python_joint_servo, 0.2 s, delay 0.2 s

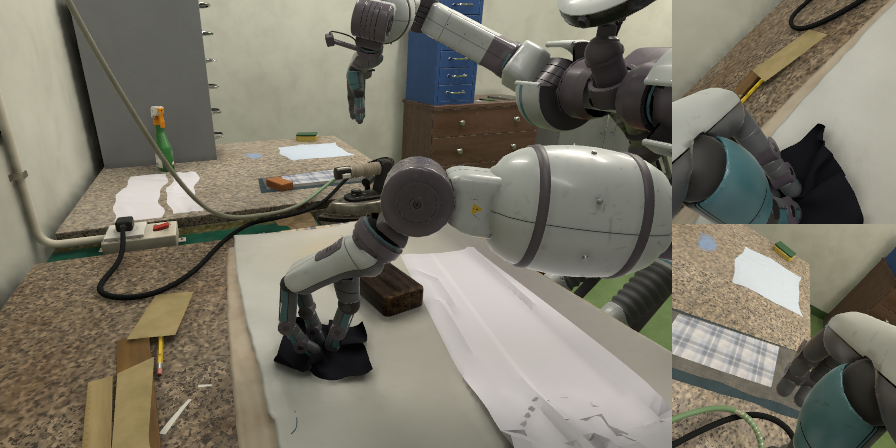R joints 166 46 -121 111 -78 116 -23, 645 -307 233, -1 1 -100, -23 -97 -1, 52, tips 22 21 153, 30 94 154, 6 94 154. L joints 110 51 -72 80 75 -56 7, 928 335 21, 2 0 -100, -93 36 -2, 2, tips 21 -43 154, 30 -64 155, 6 -67 155. Torso joints 286. Camera 1053 833 402, -27 -89 -37, -96 29 -2
right.servo_j([2.900, 0.805, -2.106, 1.942, -1.362, 2.017, -0.405])
right.gripper.move(0.052)
right.move_thumb(0.022, 0.021, 0.153)
right.move_index(0.030, 0.094, 0.154)
right.move_middle(0.006, 0.094, 0.154)
left.servo_j([1.927, 0.895, -1.256, 1.397, 1.307, -0.984, 0.114])
left.gripper.move(0.002)
left.move_thumb(0.021, -0.043, 0.154)
left.move_index(0.030, -0.064, 0.155)
left.move_middle(0.006, -0.067, 0.155)
torso.move(0.286)

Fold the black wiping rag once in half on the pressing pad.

right.servo_j([2.899, 0.804, -2.106, 1.940, -1.362, 2.017, -0.406])
right.gripper.move(0.053)
right.move_index(0.029, 0.095, 0.155)
right.move_middle(0.006, 0.095, 0.154)
left.servo_j([1.926, 0.893, -1.255, 1.391, 1.307, -0.981, 0.111])
left.gripper.move(0.000)
left.move_thumb(0.022, -0.050, 0.153)
left.move_index(0.030, -0.059, 0.154)
left.move_middle(0.006, -0.063, 0.154)
